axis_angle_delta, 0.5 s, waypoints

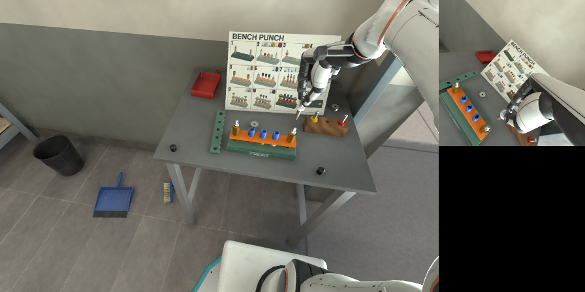R 550 16 216, 1 0 -100, 94 34 1, 0, tips 21 52 176, 23 80 178, 9 64 89, -14 60 80, -31 60 72. Base. Camera 15 171 597, 62 12 -78, 19 -98 0

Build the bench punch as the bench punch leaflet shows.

position: -3.5 5.3 -2.6; rotation: 0.21 -0.08 0.98 2.3; gripper: 0.0; thumb: 0.1 1.0 -0.3; index: 0.1 -0.9 -0.3; middle: 0.0 0.0 0.0; ring: -0.1 0.0 0.1; little: 0.1 0.0 0.0
base: 0.0 0.0 0.0
